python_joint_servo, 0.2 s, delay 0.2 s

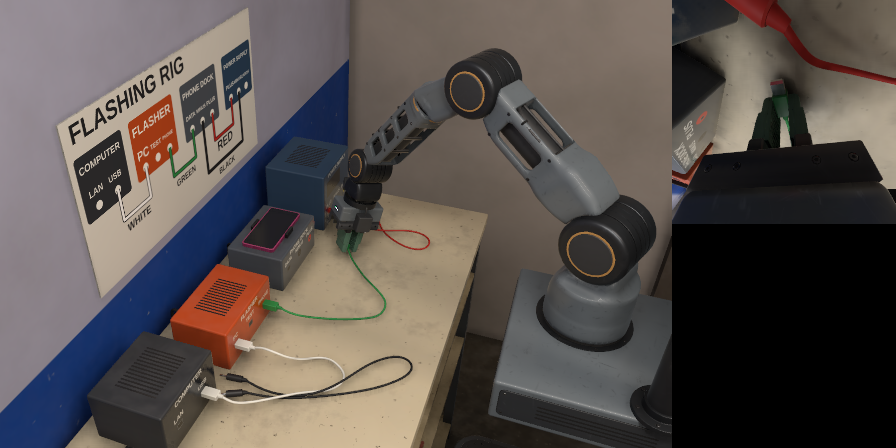R joints 23 48 95 24 33 5, 545 -162 17, 19 17 -97, -73 -64 -25, 14. Torso joints 497. Base. Camera 161 939 871, 29 -77 -57, -94 -35 0
arm.servo_j([0.405, 0.837, 1.652, 0.423, 0.585, 0.095])
arm.gripper.move(0.014)
torso.move(0.497)
base.move(0.000, 0.000, 0.000)

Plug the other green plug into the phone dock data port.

arm.servo_j([0.401, 0.801, 1.653, 0.374, 0.627, 0.075])
arm.gripper.move(0.000)
